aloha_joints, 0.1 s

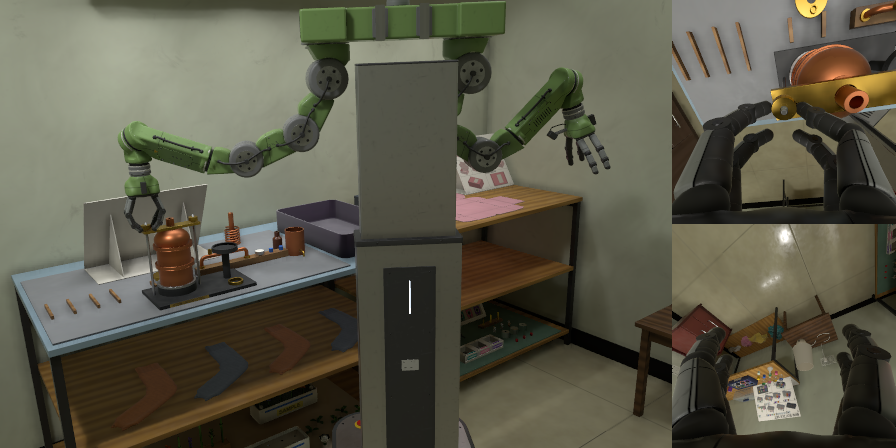R joints 87 -34 79 91 113 157 22, 104 -568 1134, 3 -34 -94, 100 8 0, 126, tips 18 -74 147, 18 74 147, -18 74 147, -18 -74 147. L joints 97 29 27 55 123 143 140, 14 733 1019, 0 0 -100, 41 -91 0, 25, tips 18 20 147, 18 -21 147, -18 -20 146, -18 19 147. Torso joints 823. Base. Camera -1645 190 1454, 96 0 -26, -1 -100 -4
[1.694, 0.501, 0.466, 0.967, 2.154, 2.503, 2.451, 0.20, 0.018, 0.020, 0.147, 0.018, -0.021, 0.147, -0.018, -0.020, 0.146, -0.018, 0.019, 0.147, 1.512, -0.602, 1.380, 1.593, 1.975, 2.732, 0.377, 1.00, 0.018, -0.074, 0.147, 0.018, 0.074, 0.147, -0.018, 0.074, 0.147, -0.018, -0.074, 0.147, 0.823, 0.000, 0.000, 0.000]

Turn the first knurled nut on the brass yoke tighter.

[1.694, 0.502, 0.465, 0.967, 2.154, 2.502, 2.452, 0.20, 0.018, 0.022, 0.147, 0.018, -0.020, 0.147, -0.018, -0.016, 0.147, -0.018, 0.014, 0.147, 1.512, -0.602, 1.380, 1.593, 1.976, 2.733, 0.377, 1.00, 0.018, -0.074, 0.147, 0.018, 0.074, 0.147, -0.018, 0.074, 0.147, -0.018, -0.074, 0.147, 0.823, 0.000, 0.000, 0.000]
